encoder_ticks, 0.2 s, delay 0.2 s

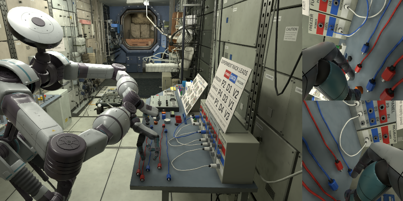R joints 95 39 -85 117 20 -109 52, 689 -179 73, 3 -64 -77, 100 5 0, 18, tips 21 31 153, 23 85 155, 9 54 93. L joints 106 49 -98 120 26 -99 57, 686 267 72, 3 63 -77, -100 5 0, 18, tips 22 -31 153, 23 -85 155, 8 -54 93. Torso joints 424. Base. Camera 746 -1047 653, -5 95 -32, 100 5 -1
3132,2490,1079,3382,2280,804,2641,18,21,31,153,23,85,155,9,54,93,3252,2611,938,3418,2343,922,2697,18,22,-31,153,23,-85,155,8,-54,93,424,0,0,2048

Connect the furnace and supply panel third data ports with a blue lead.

3126,2476,1082,3369,2281,773,2658,17,21,31,153,22,85,155,8,54,93,3245,2602,941,3406,2350,894,2713,18,22,-30,153,23,-85,155,8,-54,93,424,0,0,2048
